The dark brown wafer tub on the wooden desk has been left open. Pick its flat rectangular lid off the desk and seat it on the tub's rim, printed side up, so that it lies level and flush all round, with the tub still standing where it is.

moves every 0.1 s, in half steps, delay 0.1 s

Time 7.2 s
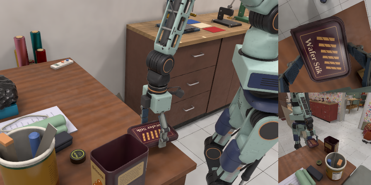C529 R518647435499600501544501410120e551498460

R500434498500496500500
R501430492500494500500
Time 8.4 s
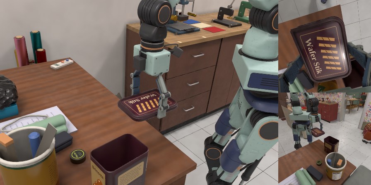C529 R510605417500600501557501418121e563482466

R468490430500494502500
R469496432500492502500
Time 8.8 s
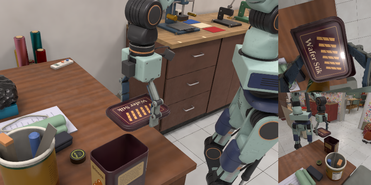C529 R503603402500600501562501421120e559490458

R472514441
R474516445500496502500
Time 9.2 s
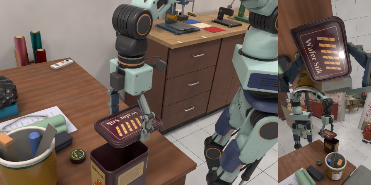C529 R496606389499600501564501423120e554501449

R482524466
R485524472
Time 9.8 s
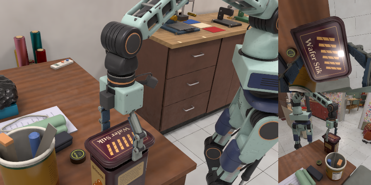C529 R492614381499600501565501424120e551514442

hold
hold
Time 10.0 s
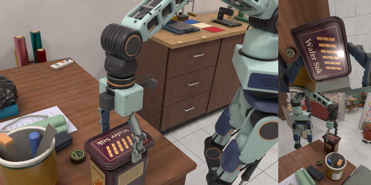C529 R492614381499600500565501424120e551515441

hold
R500500500
R500502500
R500506500502498502500
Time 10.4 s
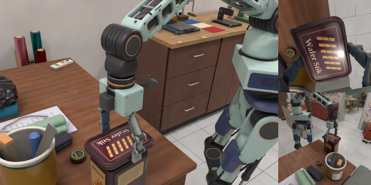C529 R492614381499600500565501424120e551515441

R500508500
R502508498
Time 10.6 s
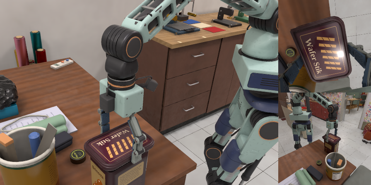C529 R492615381498600501566502425120e551515441

R500508498
R500510500
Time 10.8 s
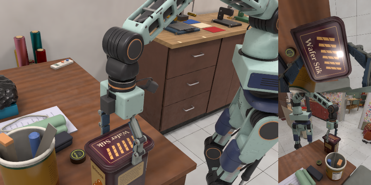C529 R492616381498600501566502425120e551515441

R500512500
R500512500
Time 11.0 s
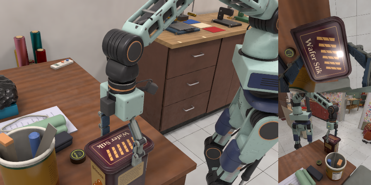C529 R492617381498600501566502425120e551516440

R498510500
R498508500
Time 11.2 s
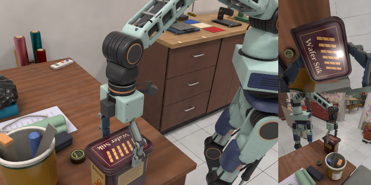C529 R492619381498600501566502425120e551516440

R500504500
hold
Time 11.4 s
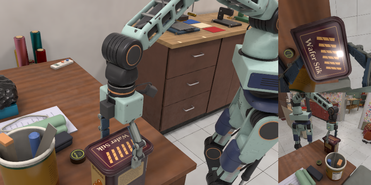C529 R492619381498600501566502425120e550517440

hold
R502504500
hold
R502506500500502500500
R500510500
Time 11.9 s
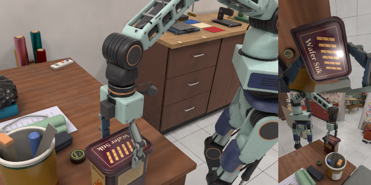C529 R492619381498600501566502425121e550517440

R500512500
R500514500
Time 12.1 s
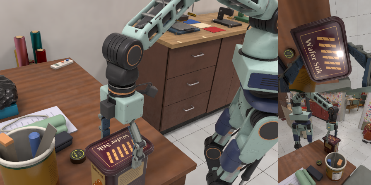C529 R492619381498600501566502425121e550517440

R500516500
R500518500
R502520500
hold
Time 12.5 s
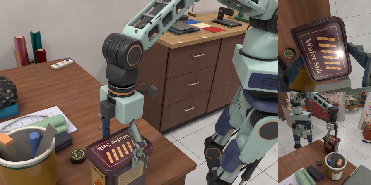C529 R492619381498600501566502424121e550518440

hold
R500522500
R500524500
R502528500
R502530500
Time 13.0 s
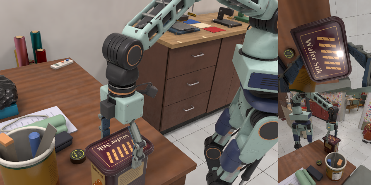C529 R492619381498600501566502424121e550518440

R502534500
R500536500
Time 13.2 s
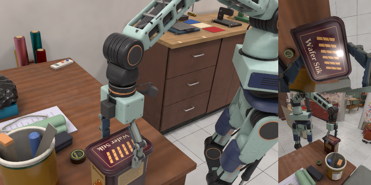C529 R492619381498600501565502424121e550517440

R500538500
R500540500502500498500
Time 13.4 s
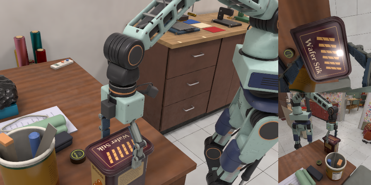C529 R492619381497600501565502424121e550517440

hold
hold
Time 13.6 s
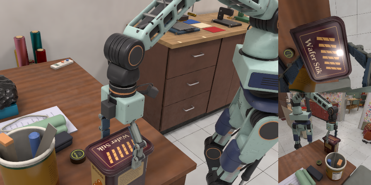C529 R492620381497600500565502424121e550517440

hold
R502534502
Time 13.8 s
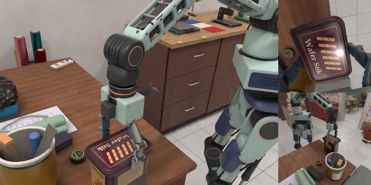C529 R492620380497600500565502424121e550518440

R502532502
R502528502
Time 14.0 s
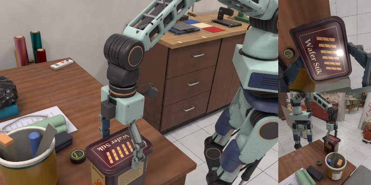C529 R492620380497600500565502424121e550517440

R502522502
R502516502
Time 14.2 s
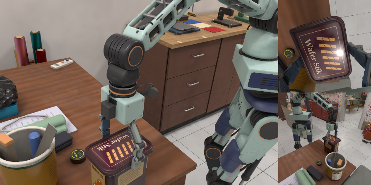C529 R492620380497600500565502424120e550517440

R502510500
R502504500
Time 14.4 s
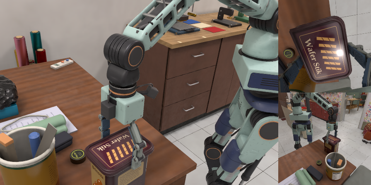C529 R492620380497600500565502424120e550517440

R502500500
R502496500
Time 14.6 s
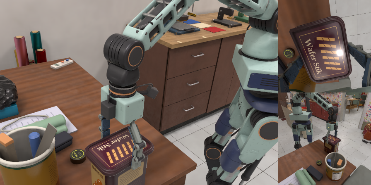C529 R492620380497600501565502424120e551517440

R500496500
hold
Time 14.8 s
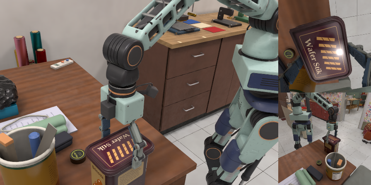C529 R492619381498600501565502424120e551517440

R500498500
hold
